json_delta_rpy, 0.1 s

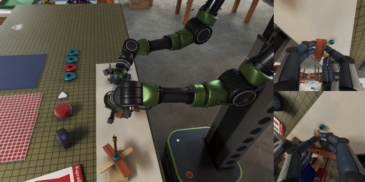R 617 22 73, 19 40 -90, -47 -76 -44, 3, tips 0 -13 144, 12 6 143, -12 7 143. L 605 95 76, -16 -32 -93, 89 -46 1, 20, tips 0 21 145, 12 -16 146, -12 -17 145. Base. Camera 638 618 712, -13 -71 -70, -99 14 4

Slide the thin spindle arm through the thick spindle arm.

{"right": {"position": {"x": 1.0, "y": 0.1, "z": 0.2}, "grip": 0.00}, "left": {"grip": 0.04}}
